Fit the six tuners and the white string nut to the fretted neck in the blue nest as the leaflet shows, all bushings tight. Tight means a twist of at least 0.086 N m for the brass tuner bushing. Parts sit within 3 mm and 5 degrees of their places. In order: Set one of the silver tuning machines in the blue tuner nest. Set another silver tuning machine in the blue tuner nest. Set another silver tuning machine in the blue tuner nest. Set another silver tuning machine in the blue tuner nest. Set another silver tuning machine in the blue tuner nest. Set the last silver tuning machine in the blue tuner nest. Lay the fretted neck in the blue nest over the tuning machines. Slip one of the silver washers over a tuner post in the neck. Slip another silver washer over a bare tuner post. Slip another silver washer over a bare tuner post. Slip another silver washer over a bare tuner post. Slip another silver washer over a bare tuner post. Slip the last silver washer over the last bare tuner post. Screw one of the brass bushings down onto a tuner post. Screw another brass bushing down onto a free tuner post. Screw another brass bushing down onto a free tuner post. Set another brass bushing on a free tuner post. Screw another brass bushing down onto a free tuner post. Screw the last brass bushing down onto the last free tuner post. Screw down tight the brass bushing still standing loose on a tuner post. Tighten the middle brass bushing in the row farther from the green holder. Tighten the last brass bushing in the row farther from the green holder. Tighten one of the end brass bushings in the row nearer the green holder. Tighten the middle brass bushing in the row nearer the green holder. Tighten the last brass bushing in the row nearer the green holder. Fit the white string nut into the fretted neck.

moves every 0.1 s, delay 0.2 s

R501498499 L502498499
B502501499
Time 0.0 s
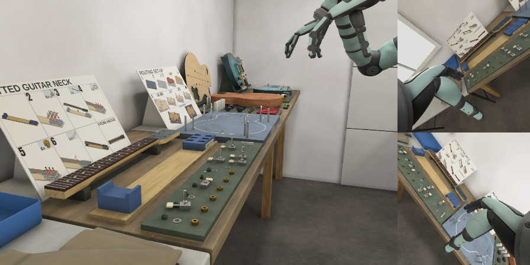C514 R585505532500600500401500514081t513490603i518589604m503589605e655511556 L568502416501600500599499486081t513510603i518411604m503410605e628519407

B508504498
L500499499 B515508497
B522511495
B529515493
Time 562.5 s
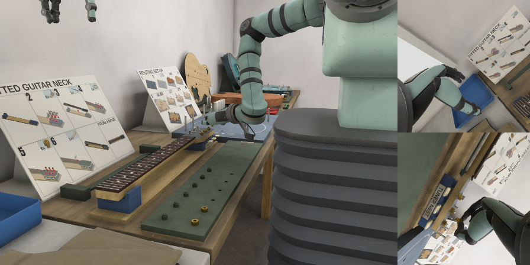C514 R509562541482533593402501481001t515528591i515547592m506537555e547484543 L443486408501600500594499467070t512502605i518420605m503419605e493457332

R490498513501497501500e513502509
R492499513501497500500t500504498
R492499512501497500500t500503498i500497499
R491498512501497501500
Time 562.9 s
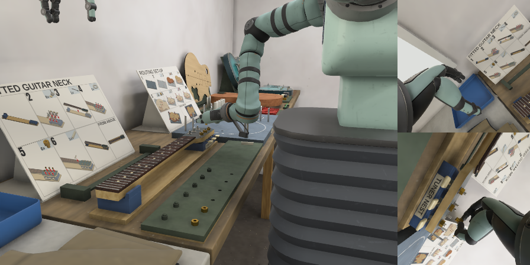C514 R504562547479531593403501477001t515528590i515547592m506537555e551483546 L443487408501600500594499467070t512502605i518420605m503419605e493457332

R491499511501498500500e507502504
R492500509501498500500e509504505
R495500508e507505504
R496500506501499500500e504503502
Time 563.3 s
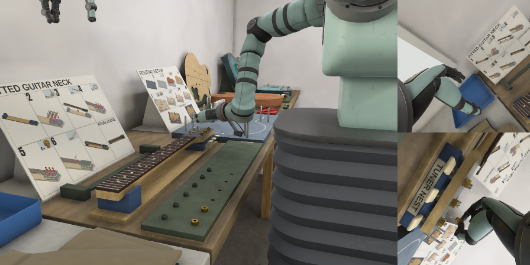C514 R499562552476529593403501475001t515528590i515547592m506537555e554484548 L443486408501600500594499467070t512502605i518420605m503419605e493457332

R497500504
R499500502500499501500
R500501500
hold
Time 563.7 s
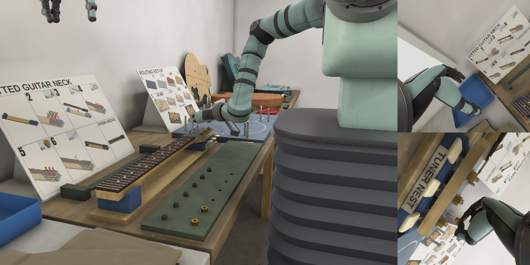C514 R497563555475528593404501473001t515528590i515547592m506537555e555485548 L443486409501600500594499467070t512502605i518420605m503419605e493457332

hold
hold
R501499500501500500500
hold
R501499500502500500500
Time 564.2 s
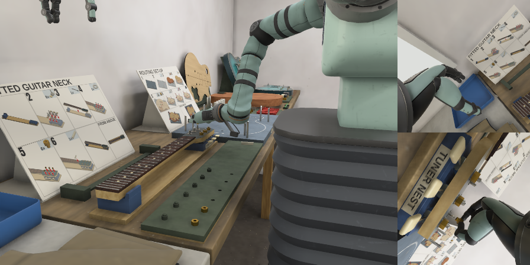C514 R497563555474528592404501473001t515528590i515547592m506537555e555485548 L443486409501600500594499467070t512502605i518420605m503419605e493457332

R501499500503500501500
R501499500503500501500
R501500500503500501500
R500500499503500502500
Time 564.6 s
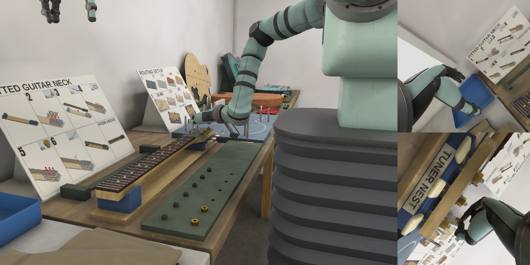C514 R497563555474524593404501473001t515529590i515547592m506537555e555487548 L443486408501600500594499467070t512502605i518420605m503419605e493457332

R500499499503500501500
hold
R502499500501500501500
hold
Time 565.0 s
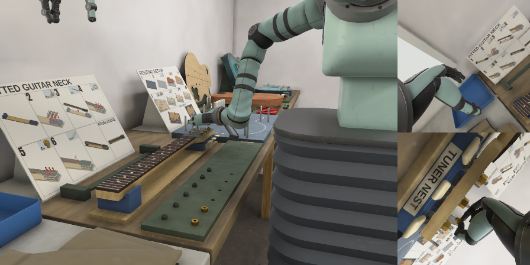C514 R497564555473520594404501473001t515529590i515547592m506537555e554488547 L443486408501600500594499467070t512502605i518420605m503419605e493457332

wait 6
R501499499
hold
R501500500
R501500500
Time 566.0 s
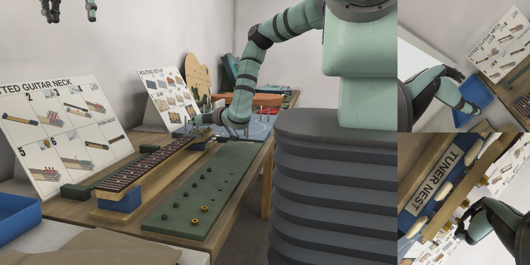C514 R497564555473519594404500473001t515529590i515547592m506537555e554489546 L443486408501600500594499467070t512502605i518420605m503419605e493457332

R501500499
hold
R501499500
R501499500
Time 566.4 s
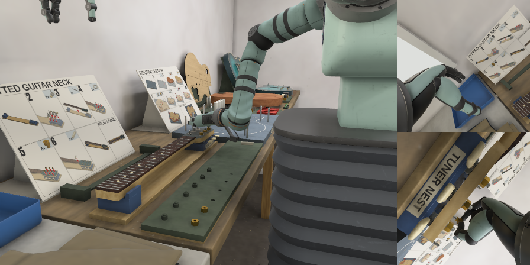C514 R497565555473519594404500473001t515529590i515547592m506537555e554489546 L443486408501600500594499467070t512502605i518420605m503419605e493457332

hold
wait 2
R501499500
R501500499
R501500499
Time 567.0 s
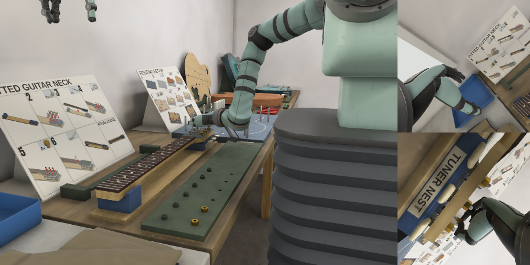C514 R497565555473519594404500473001t515529590i515547592m506537555e554489546 L443486408501600500594499467070t512502605i518420605m503419605e493457332

R501500500
R501500499
hold
hold
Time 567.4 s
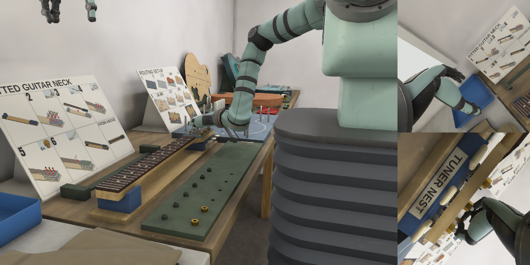C514 R497565555473519594404500473001t515529590i515547592m506537555e554490546 L443486408501600500594499467070t512502605i518420605m503419605e493457332

R501499500
hold
hold
hold
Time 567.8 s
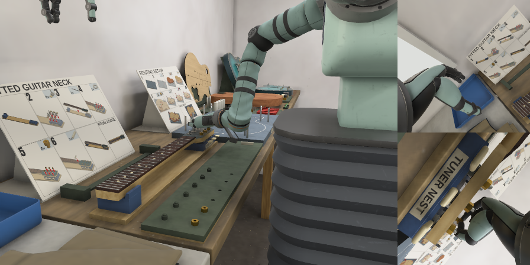C514 R497566555473519594404500473001t515529590i515547592m506537555e554490546 L443486408501600500594499467070t512502605i518420605m503419605e493457332

hold
Rt500502500
Rt500501500i500499500
Rt500499500i500501500
Rt500499500i500502500
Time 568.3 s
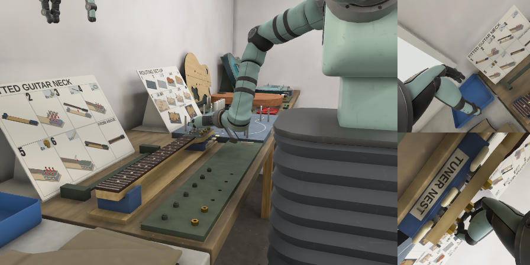C514 R497566554473519594404500473001t515528590i515547592m506537555e554490546 L443486408501600500594499467070t512502605i518420605m503419605e493457332

Rt500498500i500502500
Ri500502500
hold
Rt500501500i499502500m500500501
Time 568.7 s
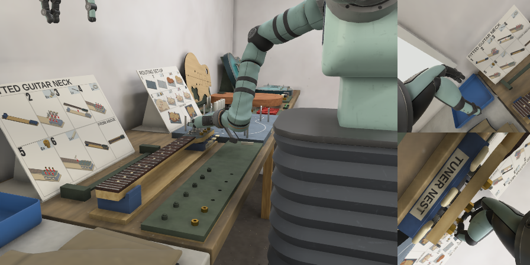C514 R497566554473519594404500473003t515527590i515549592m506537555e554490546 L443486408501600500594499467070t512502605i518420605m503419605e493457332

Rt500499500i499504500m500500503
Rm500500505
Rm500500505
Rm500500504
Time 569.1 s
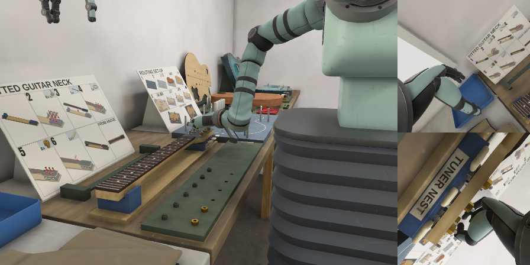C514 R497566555473519594404500473006t515526590i515552592m506537558e554490546 L443486408501600500594499467070t512502605i518420605m503419605e493457332

Rt500499500i500501499
hold
hold
Rm500500501
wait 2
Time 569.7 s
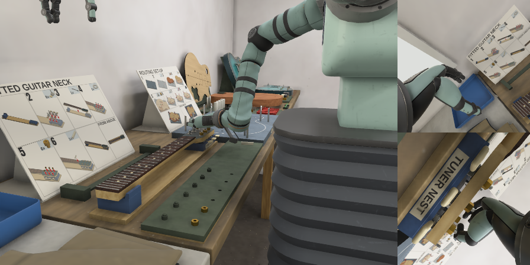C514 R497566555473519594404500473008t515525590i515554591m506536562e554490546 L443486408501600500594499467070t512502605i518420605m503419605e493457332

hold
R502497500
R502495500
R501494499
R501493499499500499500
R501492500497500499500
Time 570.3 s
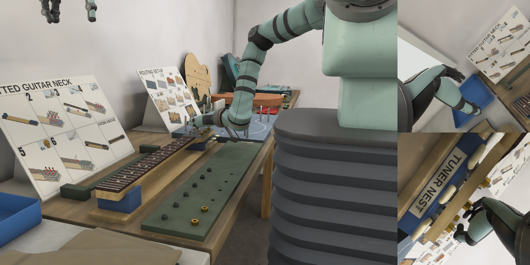C514 R497564554473520594404500473008t515525590i515554591m506536562e554489546 L443486409501600500594499467070t512502605i518420605m503419605e493457332

R501493500496500498500
R501494500494500497500t500499500i500501500
R501494500492500496500
R501495500490499495500
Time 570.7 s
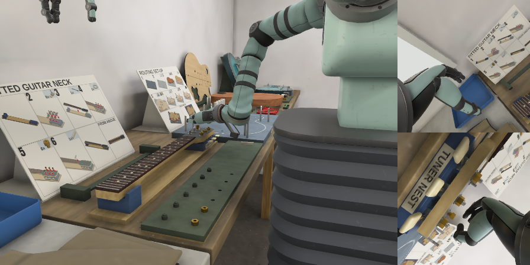C514 R497562554474527593404502473008t515525590i515554591m506536562e556485549 L443486408501600500594499467070t512502605i518420605m503419605e493457332

R501496500489499495500
R500496501488499495500
R501496501487499495500
R501497500487499495500t500499500
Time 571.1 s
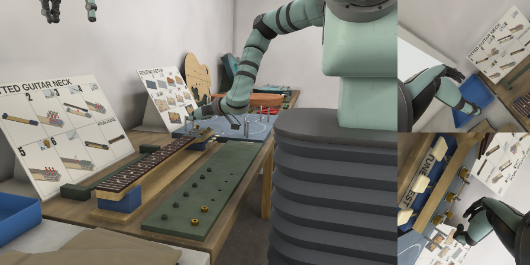C514 R497562554476543587405505471009t515524590i515555591m506536562e560478552 L443486408501600500594499467070t512502605i518420605m503419605e493457332

R501497500488498494500
R501497501488498494500i500501500
R501497501487498495500
R501497501487498495500
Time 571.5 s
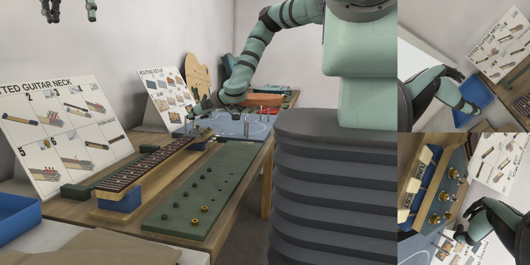C514 R497562554479563575406508467010t515523590i515556591m506536562e565472555 L443486409501600500594499467070t512502605i518420605m503419605e493457332

R501497501487498495500e503485501
R500497501487498495500t500499500e488474495
R500497501488498495500e481471490
R501497501488498494500e487478492
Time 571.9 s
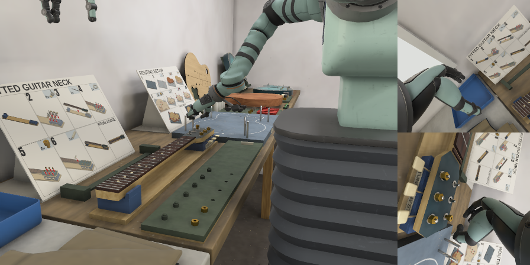C514 R497562554481576562407507463011t515523590i515556591m506536562e565464555 L443486409501600500594499467070t512502605i518420605m503419605e493457332

R501496501487498494500e494484495
R502499501487498495500i500501500e500493499
R501497502487498495500
R501496502488498495500t500499500
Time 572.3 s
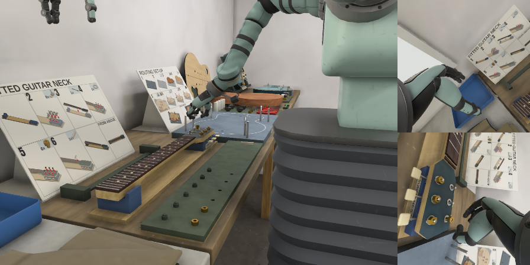C514 R498562554486588545409508458011t514522590i515556591m506536562e562458553 L443487408501600500594499467070t512502605i518420605m503419605e493457332

R501499501487498496500
R500498501487497496500
R500498501487497496500
R501498501488498496500
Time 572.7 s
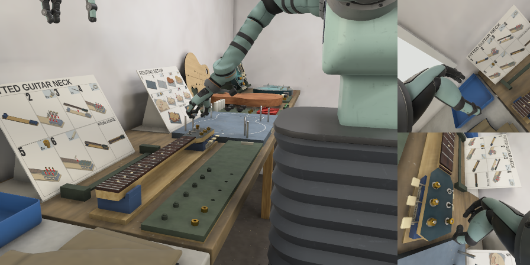C514 R498562554493597524412505453012t514522590i515557591m506536562e566459555 L443486409501600500594499467070t512502605i518420605m503419605e493456332

R502498501488499497500e511517505 Le499501502
R501499501489500497500e512520505 Le499501502
R501499501491502498500
R501498501492505499500
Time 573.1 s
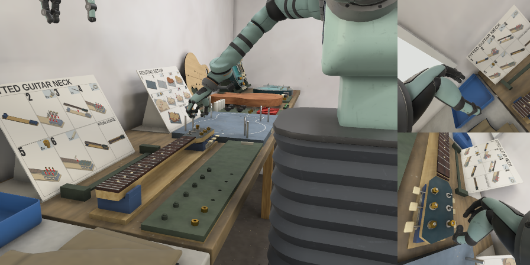C514 R498562554497600509413502452012t514522590i515557591m506536562e571466557 L443487409501600500594499467070t512502605i518420605m503419605e493457332

R501499500494508499500e504506501
R501499499497509499500e504504501
R500499498499506500500e505507502
Re508511502
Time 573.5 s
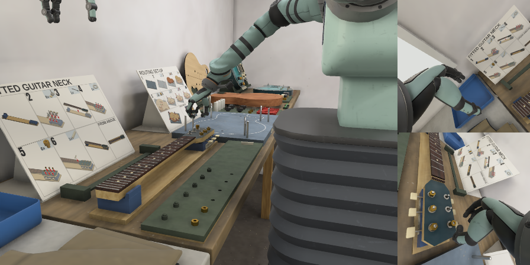C514 R498562554500600500408500461012t514522590i515557591m506536562e573468558 L443486409501600500594499467070t512502605i518420605m503419605e493456332

Re510514502
Re511513502
Re511518502
Re511518501
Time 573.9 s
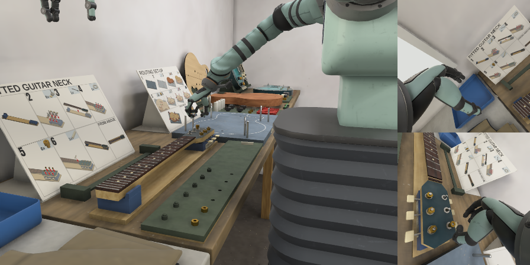C514 R498562554500600500407500463012t514522590i515557591m506536562e578473559 L443486409501600500594499467070t512502605i518420605m503419605e493456332

Re511518500
Re511521499
Re511524498
R501499500500503500500t500499500i500501500e509518498
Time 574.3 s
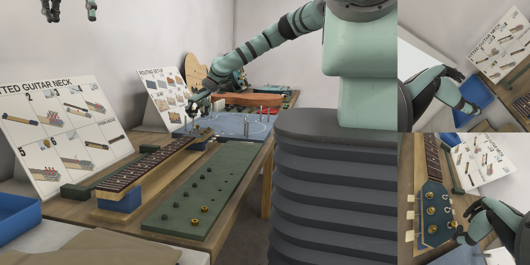C514 R498562554500600500407500463012t514522590i515557591m506536562e583482559 L443486409501600500594499467070t512502605i518420605m503419605e493456332

R501499500500509500500
R501500499500514501500
R500500499500515501500
R501500499500515500500
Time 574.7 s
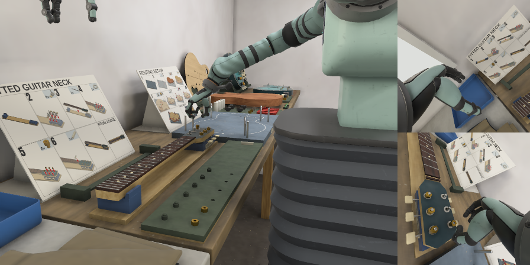C514 R498563554500600500403500475014t514521590i515558591m506536562e586484559 L443486409501600500594499467070t512502605i518420605m503419605e493456332

R501499498500515500500
R501499498500515500500
R501500499500515500500
R501500499500515500500
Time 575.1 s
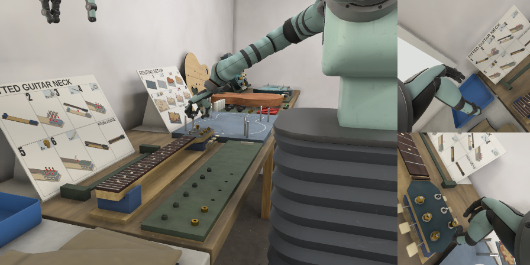C514 R498563554500600500400500498014t514521590i515558591m506536562e586482560 L443486409501600500594499467070t512502605i518420605m503419605e493456332

R501500499500515500500
R501500499500516500500
R500500499500516500500
R500500500500512501500
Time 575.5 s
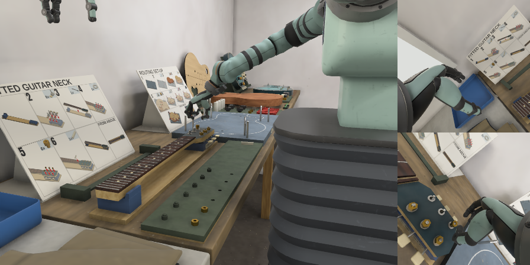C514 R498564554500600500402500521014t514521590i515558591m506536562e587486559 L443486409501600500594499467070t512502605i518420605m503419605e493456332

R501499499500506501500
hold
hold
hold
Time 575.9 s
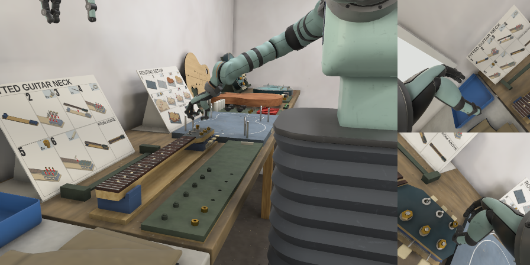C514 R498564554499600499405499532014t514521590i515558591m506536562e587488559 L443486409501600500594499467070t512502605i518420605m503419605e493456332

hold
hold
R500498499
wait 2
R501499500500506500500
R501500500500513500500
R501501499500514500500
R501502499500513500500
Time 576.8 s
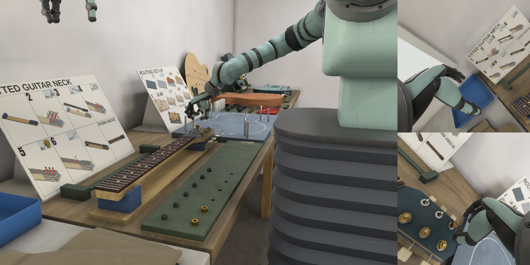C514 R498564554499600499409499541014t514521590i515558591m506536562e587490558 L443486409501600500594499467070t512502605i518420605m503419605e493456332

R501501499501512500500
R501502499501510500500
R501502499500508500500
R501501499500506500500
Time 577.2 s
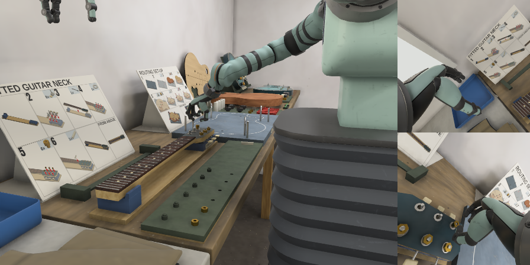C514 R498566554499600500418499557014t514521590i515558591m506536562e586493557 L443486409501600500594499467070t512502605i518420605m503419605e493456332

R501500499500504500500
R501499500500502500500
R501499500
hold
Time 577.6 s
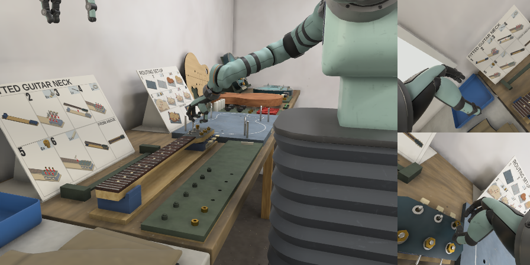C514 R498566554499600500422500563014t514521590i515558591m506536562e585495556 L443486409501600500594499467070t512502605i518420605m503419605e493456332

hold
R501499499500502500500
R501500499500505500500
R501501499500509500500t500502499i500497499m500500499
R501502499500513500500t500502500i500498500m499500500
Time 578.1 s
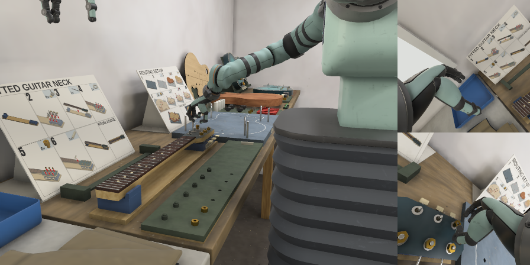C514 R498567554499600500424500565014t514521590i515558591m506536562e584496556 L443486409501600500594499467070t512502605i518420605m503419605e493456332

R501503499501513500500i500498500e491507496
R500504499501511500500
R501504500500508500500t500501500i500498500
R501503499500504500500i499500500
